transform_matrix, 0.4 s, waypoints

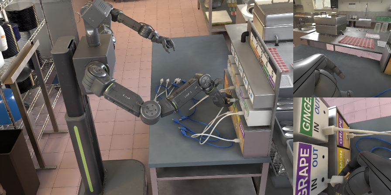R 717 -177 194, 81 46 -36, -4 -57 -82, 3, tips 11 29 104, 14 52 105, 5 37 53, -9 36 47, -18 35 43. L 446 355 228, 42 -50 -76, -77 -64 0, 17, tips 13 -19 104, 13 -60 105, 5 -37 62, -8 -34 56, -18 -33 50. Base. Camera 410 -1585 1178, -6 83 -55, 100 2 -9
right matrix: 0.586 -0.037 0.809 0.717 -0.676 -0.572 0.464 -0.177 0.446 -0.820 -0.360 0.194; gripper: 0.003; thumb: 0.011 0.029 0.104; index: 0.014 0.052 0.105; middle: 0.005 0.037 0.053; ring: -0.009 0.036 0.047; little: -0.018 0.035 0.043
left matrix: 0.490 -0.765 0.417 0.446 -0.583 -0.644 -0.496 0.355 0.648 0.000 -0.762 0.228; gripper: 0.017; thumb: 0.013 -0.019 0.104; index: 0.013 -0.060 0.105; middle: 0.005 -0.037 0.062; ring: -0.008 -0.034 0.056; little: -0.018 -0.033 0.050
base: 0.000 0.000 0.000

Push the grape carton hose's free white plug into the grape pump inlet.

right matrix: 0.565 -0.043 0.824 0.720 -0.693 -0.566 0.446 -0.177 0.447 -0.823 -0.350 0.195; gripper: 0.000; thumb: 0.016 0.056 0.092; index: 0.018 0.025 0.092; ring: -0.009 0.035 0.047
left matrix: 0.490 -0.765 0.417 0.446 -0.584 -0.643 -0.495 0.355 0.647 -0.001 -0.762 0.228; index: 0.013 -0.059 0.105; little: -0.018 -0.033 0.051
